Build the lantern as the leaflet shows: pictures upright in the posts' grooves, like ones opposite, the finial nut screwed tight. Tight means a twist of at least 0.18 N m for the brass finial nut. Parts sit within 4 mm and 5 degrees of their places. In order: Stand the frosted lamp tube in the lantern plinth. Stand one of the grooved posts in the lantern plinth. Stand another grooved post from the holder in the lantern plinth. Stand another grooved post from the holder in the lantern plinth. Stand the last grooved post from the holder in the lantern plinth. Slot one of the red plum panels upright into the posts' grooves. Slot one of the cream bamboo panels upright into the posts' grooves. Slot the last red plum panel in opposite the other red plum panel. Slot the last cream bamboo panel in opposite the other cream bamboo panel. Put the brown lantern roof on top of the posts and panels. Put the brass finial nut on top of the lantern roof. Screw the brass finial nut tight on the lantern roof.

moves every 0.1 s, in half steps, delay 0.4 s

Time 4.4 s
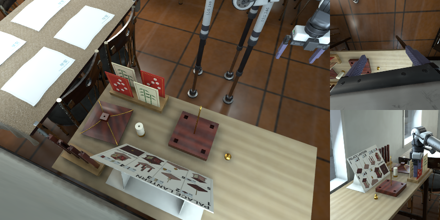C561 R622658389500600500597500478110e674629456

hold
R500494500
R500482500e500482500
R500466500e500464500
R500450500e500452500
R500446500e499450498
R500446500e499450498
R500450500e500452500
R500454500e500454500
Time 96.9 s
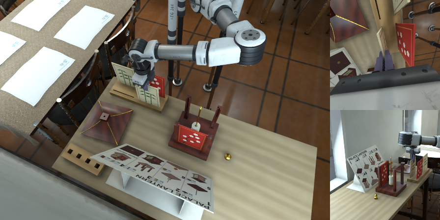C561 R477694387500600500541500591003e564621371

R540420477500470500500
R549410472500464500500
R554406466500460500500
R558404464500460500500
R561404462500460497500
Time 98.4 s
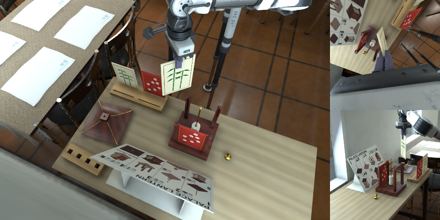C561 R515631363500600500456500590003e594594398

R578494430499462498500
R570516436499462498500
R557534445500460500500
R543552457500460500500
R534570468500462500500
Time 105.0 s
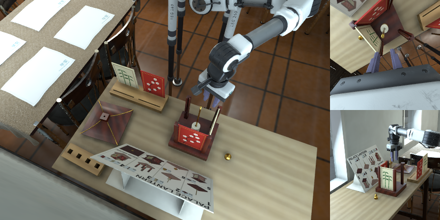C561 R536669357500600499437501578030e611609408

R415502556501540502500
R415504556501540502500e448504444
R416508555500540500500e440506440
R421512554500540500500e438504444
R423518557501540502500
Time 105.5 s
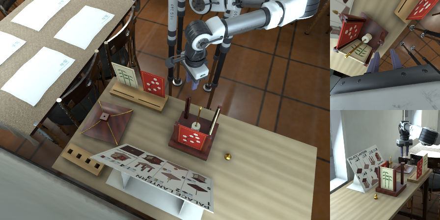C561 R517667373500600500469501595030e603607399

R425526561501542502500
R429534563500542500500
R435538561500540500500
R447544553500540500500
R457548540501538502500
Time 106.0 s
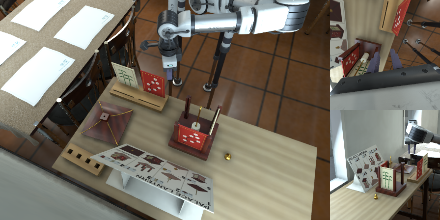C561 R498670386500600500501500600030e586608384

R471548525501528502500
R483542514501518502500
R492528506500510500500
R500516503
R500506500
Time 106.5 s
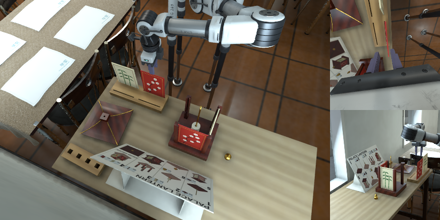C561 R484683400500600500537500593030e570613375

hold
hold
hold
hold
R500522500
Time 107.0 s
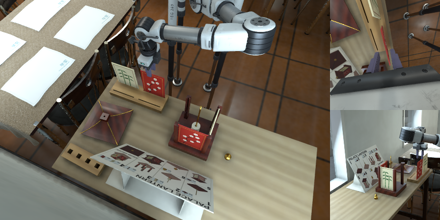C561 R483687401500600500541500591030e568614374

R502544499
R501552502
R501544502
R501530502
R500516500
R502506499
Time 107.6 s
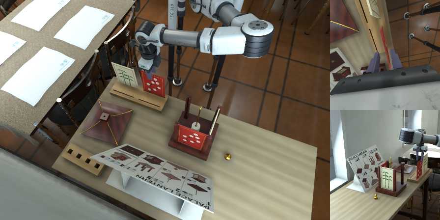C561 R483695401500600500541500591030e567618373

hold
R500500500
hold
hold
hold
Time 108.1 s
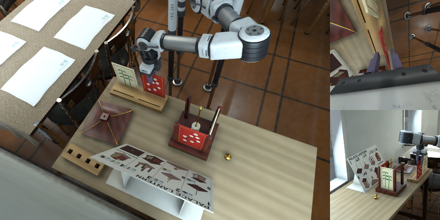C561 R483698401500600500541500591030e566620372

R500500500500500500470
hold
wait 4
R500488500
R500464500
R502436499
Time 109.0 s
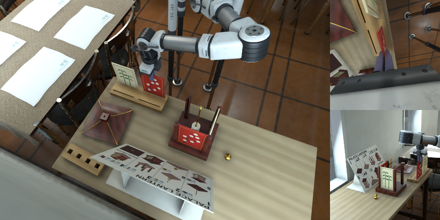C561 R483698401500600500541500591003e566620372

R507412495
R518402487
R530402476
R543408464
R556416458e572488539
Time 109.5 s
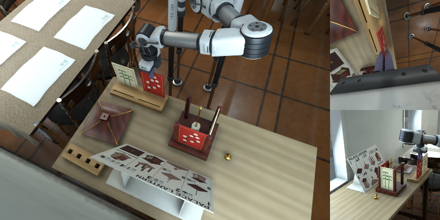C561 R483686400500600500541500591003e569614374

R562420453
R566422448
R567424445
R567428445
R565432446
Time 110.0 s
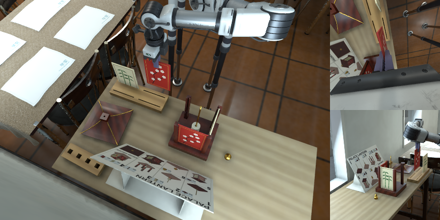C561 R493665393500600500541500591003e585608384

R567432445
R573438443
R578450440500498500500e538478549
R576466438e535478549
R576478438e530496535
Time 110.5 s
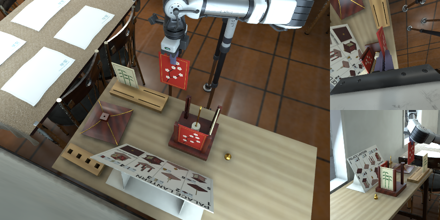C561 R512644378500600500541500591003e598607394

R568498444e526508526
R555516456e520496528
R536526472e515492524
R520528483e511504512
R510526490e508510504
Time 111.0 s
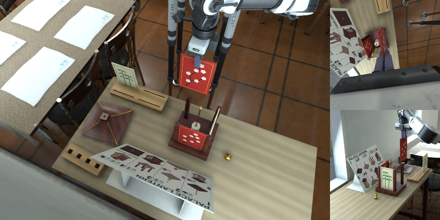C561 R531637363499600500541500591003e607606404

R505520497
hold
hold
R500500500
hold
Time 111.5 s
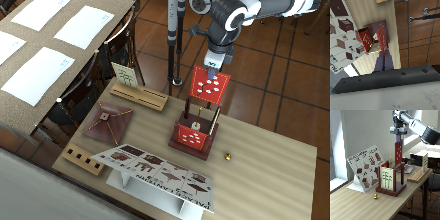C561 R537643358500600500541500591003e610606407

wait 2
R500502500
R500506500
R500508500
R500510500
R500510500
R500512500
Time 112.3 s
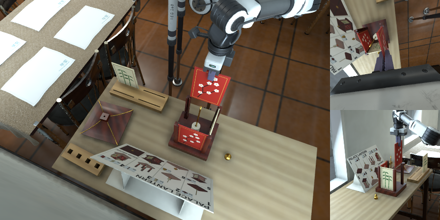C561 R537644358500600500541500591003e610607407

R498512501
R498512501
R500508500
hold
hold
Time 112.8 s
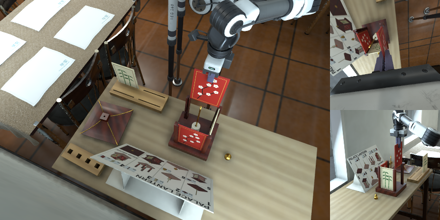C561 R537646358500600500541500591003e610608407

hold
R500524500
R500552500
R502578499
R502588499
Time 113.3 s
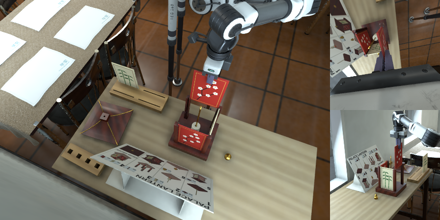C561 R537648358500600500541500591003e611609407

R500594500
R500594500
R500594500
R500590500
R499572498
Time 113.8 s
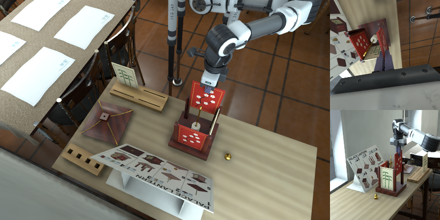C561 R537669358500600500541500591003e613618406

R499552498
R500532500
R498522501
R498512501
R500508500
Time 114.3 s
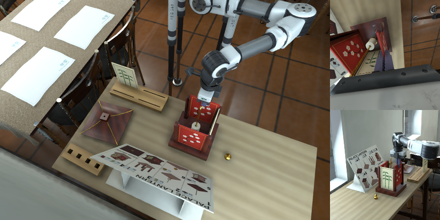C561 R537688358500600500541500591003e614628405

hold
hold
hold
R500500500500500500527
hold
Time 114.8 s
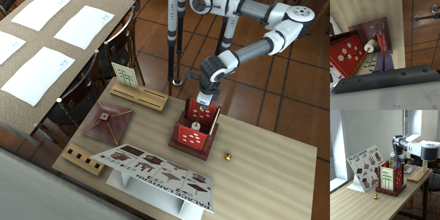C561 R537691358500600500541500591003e614629405

hold
hold
hold
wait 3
R500478500
R500458503
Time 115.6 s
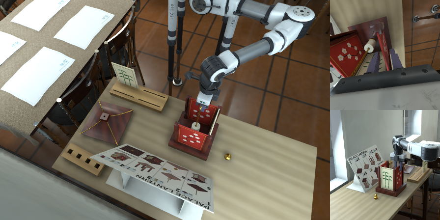C561 R537691358500600500541500591030e614629405

R500456503
R498468504
R486474508
R469476519
R443476533
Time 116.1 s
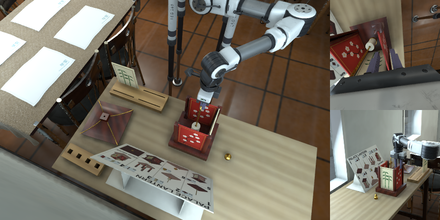C561 R537684358500600500541500591030e614626405

R421474544
R407476552
R401478553
R401480553
R401480553
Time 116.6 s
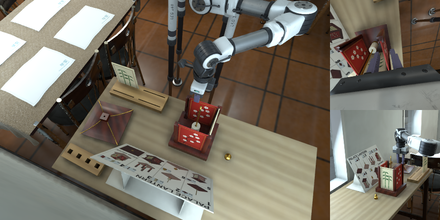C561 R524677366500600500541500591030e609621400

R401482553
R400484556
R404494558
R409502565
R413508567
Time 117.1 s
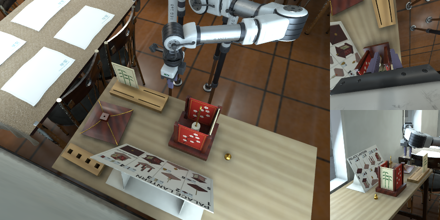C561 R498672380500600500541500591030e590614385

R412510570
R411512568
R411514568
R413518567
R414524566
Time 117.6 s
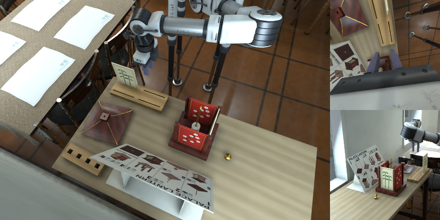C561 R477673395500600500540500591030e564609374

R426532558
R438538547
R458540530
R477538516
R489528505
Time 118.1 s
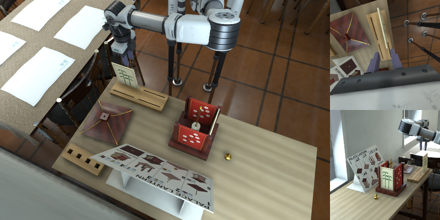C561 R455678412500600500541500591030e535608371

R496516501
hold
R500502500500502500500
hold
hold
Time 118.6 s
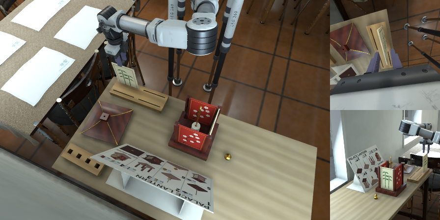C561 R449686416500600500541500591030e525611371

hold
R500522500
R501544502
R501554502
R501546502
R500532500
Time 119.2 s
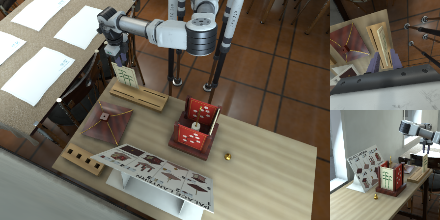C561 R449687416500600500541500591030e525612371

R500516500
R500506500
hold
hold
hold
